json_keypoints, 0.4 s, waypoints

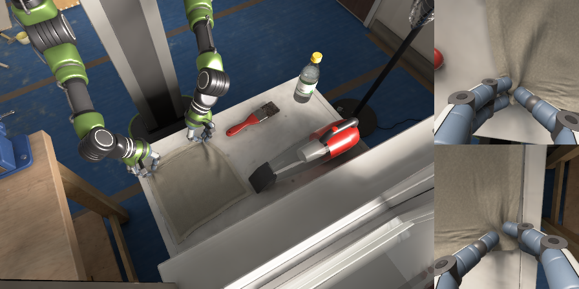R 438 -161 799, 11 1 -99, 10 -100 0, 13, tips 0 -17 146, 12 4 147, -12 21 146. L 414 58 799, 10 1 -99, 9 -100 0, 3, tips 0 17 146, 12 -2 148, -12 -3 146. Camera 866 -78 1633, -43 18 -89, 46 89 -5
{"right": {"points": [424.6, -162.5, 918.2, 436.1, -144.9, 798.9, 439.3, -177.8, 799.0], "thumb": [0.0, -17.5, 145.6], "index": [11.5, 4.1, 147.5], "middle": [-11.5, 21.2, 145.6]}, "left": {"points": [401.6, 56.9, 918.3, 415.2, 46.4, 798.9, 413.1, 69.3, 798.9], "thumb": [0.0, 17.2, 145.8], "index": [11.5, -2.4, 147.7], "middle": [-11.5, -3.4, 146.1]}}

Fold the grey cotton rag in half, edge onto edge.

{"right": {"points": [424.6, -163.1, 913.7, 436.5, -151.7, 794.4, 438.4, -171.6, 794.4], "thumb": [0.0, 13.7, 128.7], "index": [11.5, -19.6, 133.1], "middle": [-11.5, -2.4, 137.2]}, "left": {"points": [401.5, 57.2, 914.8, 414.7, 48.6, 795.4, 412.8, 68.5, 795.4], "thumb": [0.0, -10.5, 130.6], "index": [11.5, 20.4, 133.8], "middle": [-11.5, 15.9, 134.9]}}
